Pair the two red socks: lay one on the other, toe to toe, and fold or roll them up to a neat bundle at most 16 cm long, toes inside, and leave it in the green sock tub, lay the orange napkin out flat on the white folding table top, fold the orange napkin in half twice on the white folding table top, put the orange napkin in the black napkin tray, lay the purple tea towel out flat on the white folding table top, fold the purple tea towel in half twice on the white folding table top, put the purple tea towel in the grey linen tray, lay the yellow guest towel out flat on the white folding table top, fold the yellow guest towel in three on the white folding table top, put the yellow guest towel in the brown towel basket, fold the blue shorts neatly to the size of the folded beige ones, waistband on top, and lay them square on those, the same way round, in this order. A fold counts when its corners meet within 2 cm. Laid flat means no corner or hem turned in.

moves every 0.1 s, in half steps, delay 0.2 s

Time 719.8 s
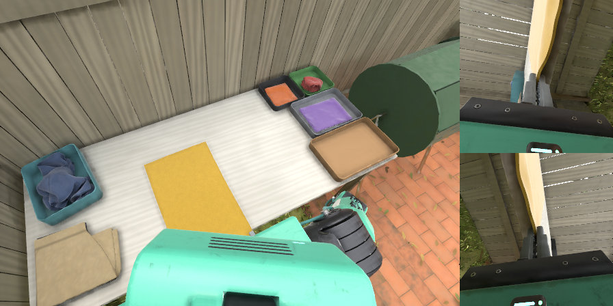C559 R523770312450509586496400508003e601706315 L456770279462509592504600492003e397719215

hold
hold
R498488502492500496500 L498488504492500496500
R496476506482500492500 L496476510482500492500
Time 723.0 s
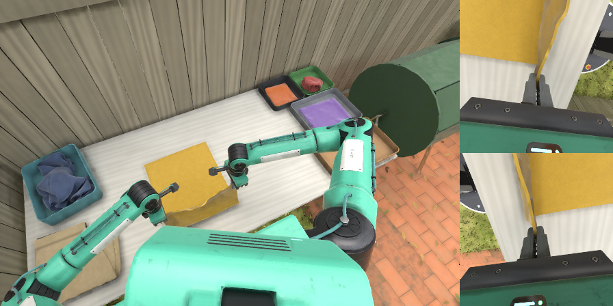C559 R504736351497600492456505589003e597658357 L437736318508600498544495410003e371692249

R473520551470500485500 L471522553470500485500
R473522551472500487500 L473524553472500485500
R477528544478500490500e428518514 L477528548478500490500
R481536536484500492500e434518509 L479534538484500494500
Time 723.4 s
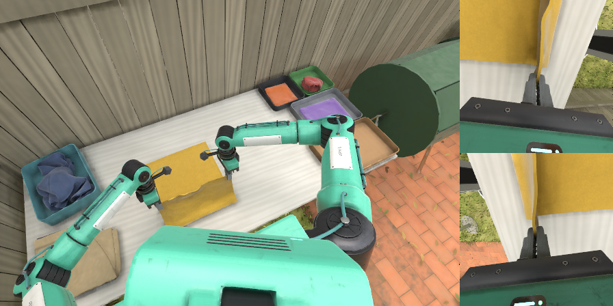C559 R498740362507595471458529586003e584660361 L431740330519595477542470414003e375691259

R483538532486500492500 L481538534486500494500
R483538530486500494500 L483538530488500494500
R487534524490500496500 L487534524490500496500
R494528516496500496500 L492528516494500498500
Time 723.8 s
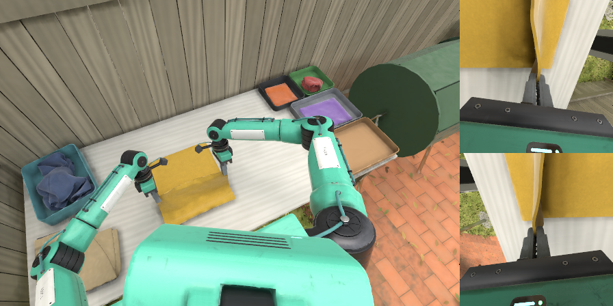C559 R494748370513590458460543581003e571664363 L427748338525590464540457419003e382690269

R496524510498500498500 L494524510496500498500
R494520508498500498500 L496522506
R496512504498500498500 L498514502
L498504500500500500500
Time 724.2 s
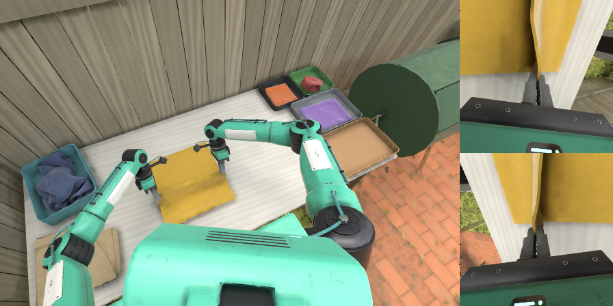C559 R493754374515588454461548579003e563668363 L425754342527587460539452421003e388690274

R500498498
hold
L502498496
hold
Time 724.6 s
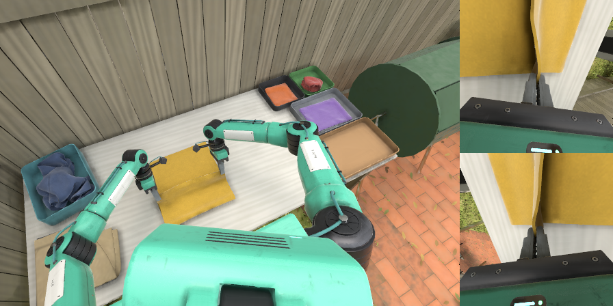C559 R492755375515587454462549579003e560669362 L425755343527587460539452421003e389690275

R496510502496500500500 L498510502496500498500
R492530510492500496500 L494530508492500496500
R490542516490500494500 L490542514490500496500
R488542518492500496500 L488544516490500496500
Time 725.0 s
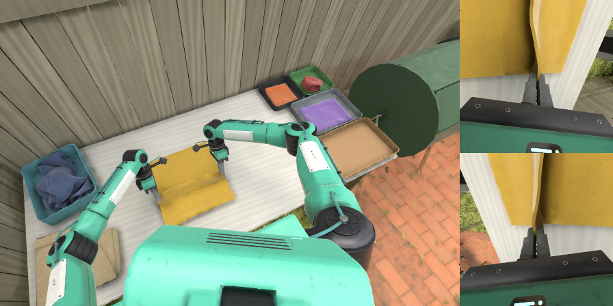C559 R492757376516586452462550578003e559670362 L424757343528586458538450422003e390690276

R490534514494500496500 L490534514492500496500
R494526508494500496500 L494524508494500498500
R498514504 L496512504
R498504500 L498504500
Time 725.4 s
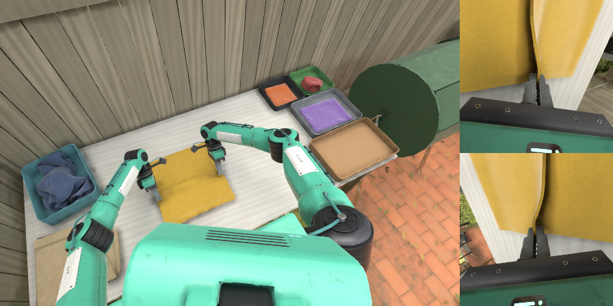C559 R489766380519582446464557574003e546676359 L422766347532582452536443426003e400689284

hold
hold
hold
hold
hold
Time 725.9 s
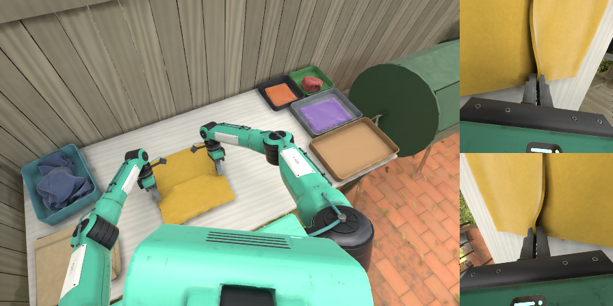C559 R489767380519582446464557574003e542677358 L422767348531582452536443426003e403688287

R500496496 L500496496
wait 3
R502496496500500500514 L500494494500500500514
R502494494500500500518 L500492492500500500518
R504490492 L502490492
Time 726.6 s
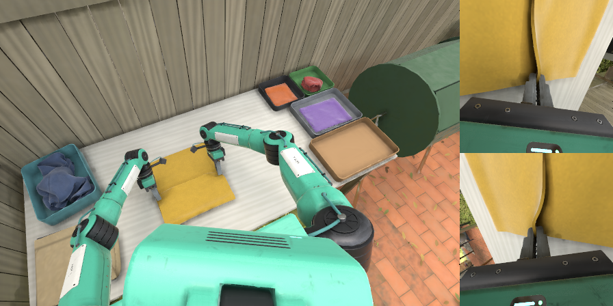C559 R489767380519582446464557574003e542677358 L422767347531582452536443426003e403688286

R502488492500500500504 L502488492500500500504
R498488504 L498488504
R492490518500500500503 L492490516500500500503
R485488526506500502500 L487488526504500502500
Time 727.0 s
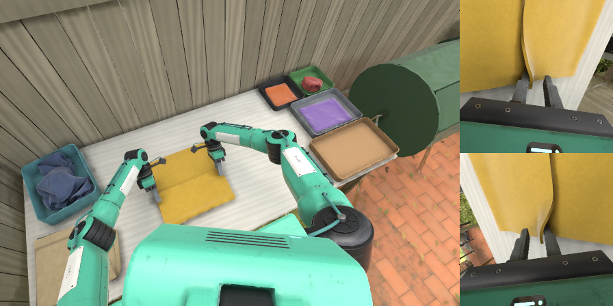C559 R489766379519582446464557574025e544676358 L422766347531582452536443426025e401689285

R483486526512500506508 L485486526510500504508
R490478516516500508500e518478514 L492480516518500508500
R492470504520500508508e540472519 L502474506522500510508e451504471
R494466498522500510500e550474517 L506470500522500510500
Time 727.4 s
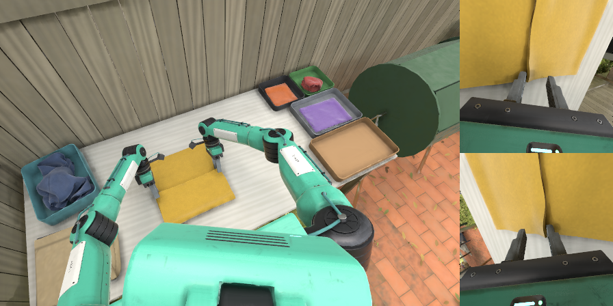C559 R486764384517584449463554576036e542675359 L419764352530584454537446425036e403685288

R494468496522500510513e550476513 L506466502522500510513
R496468496526500513500 L506468500526500513500
R496468492530500515513 L506466498530500515513
R494464490534500517500 L508462496534500515500
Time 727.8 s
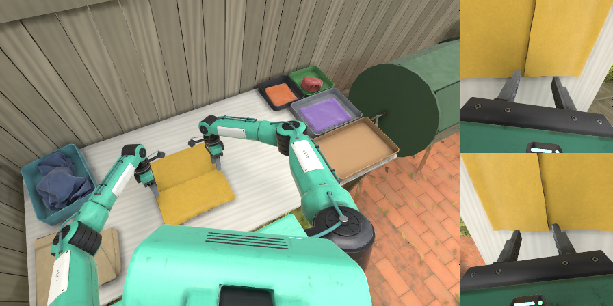C559 R485758385511592463460539583057e553669363 L420758353523592469541462417057e391686281

R494466490532500517500 L508464496532500515500
R496478492518500510500 L506478496520500508500
R498492496506500504500
hold
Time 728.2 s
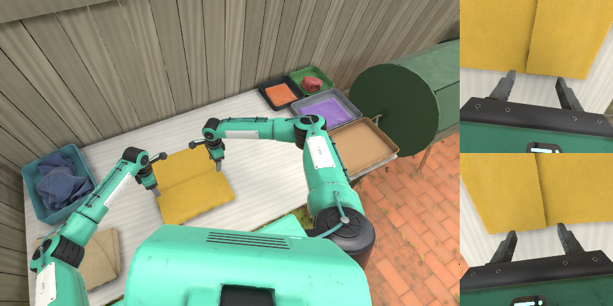C559 R484751384500599485457513589070e567663364 L421751353512599491544487411070e382687271

R500500500
hold
hold
R502496496
